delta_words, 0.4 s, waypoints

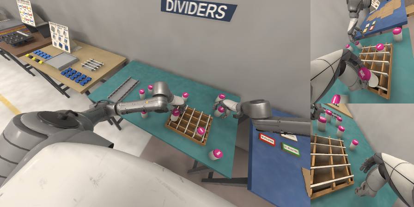R 427 602 364, -1 100 0, -27 0 96, 56, tips 13 15 134, 26 87 136, 7 87 135, -11 44 71. L 132 567 349, 0 100 0, -97 0 -23, 38, tips 14 -24 134, 26 -79 135, 6 -79 135, -11 -46 60. Base. Camera 734, 0 81 59, 100 0 0

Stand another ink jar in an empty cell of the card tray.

R right 64 down 9 away 54 cw 1 close 1t500500500i500500500m500500500r500500499 L right 19 down 7 near 5 ccw 2 close 15t501478495i498512497m501511496r500499500 B500500500
